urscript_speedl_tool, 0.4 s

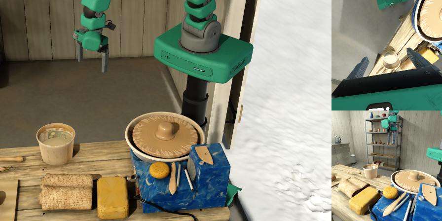R -206 966 1678, -2 100 -2, 83 1 -56, 107. Camera 1295, 4 57 82, 100 -7 0

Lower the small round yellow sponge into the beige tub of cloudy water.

speedl(in_tool([-0.051, 0.187, 0.040, 0.13, -0.42, 0.23]), a=5)
rq_move(14)
